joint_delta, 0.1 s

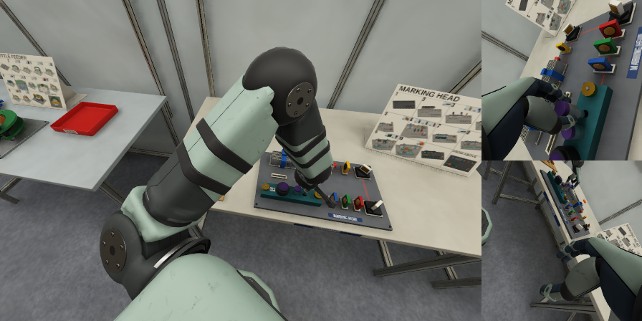R joints 149 36 -66 97 -69 -42 -80, 322 -485 182, 0 0 -100, 57 82 0, 51, tips 12 8 104, 20 71 105, 5 71 105, -8 34 56. L joints 133 -11 24 112 24 13 19, 509 62 100, -1 1 -100, -100 0 1, 17, tips 12 -23 104, 20 -53 105, 5 -54 106, -8 -36 47. Torso joints 777. Base. Head 40 52. Camera 112 46 654, 47 40 -78, 64 -76 0

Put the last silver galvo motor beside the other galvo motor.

R500500500500500500500501t500499500i500500500m500500500r500500500 L498499500496500498500485t501488497i499506498m500505498r500500500 B500500500
